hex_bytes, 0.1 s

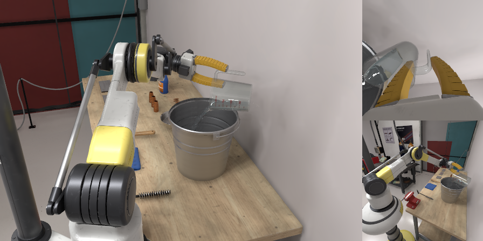R 160 558 1244, 93 13 -35, 11 -99 -8, 46. Camera 999, 0 51 86, 100 -1 0

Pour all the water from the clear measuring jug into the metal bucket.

8008007A178384B80EAC9
